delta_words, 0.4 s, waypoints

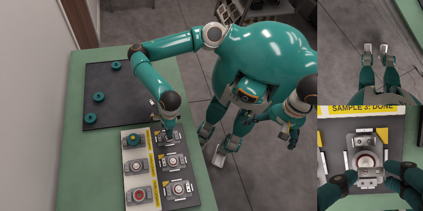R 41 820 388, -1 100 1, -16 -1 99, 32, tips 0 -24 146, 12 25 146, -12 25 146. L 356 609 279, 0 100 0, -87 0 49, 126, tips 0 75 145, 12 -74 147, -12 -74 147. Base. Camera 916, 0 85 53, 100 -1 0

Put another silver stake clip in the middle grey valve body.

R right 44 down 12 near 84 tipnear 1 close 15t500503499i500498499m500498499 L right 0 tipaway 0
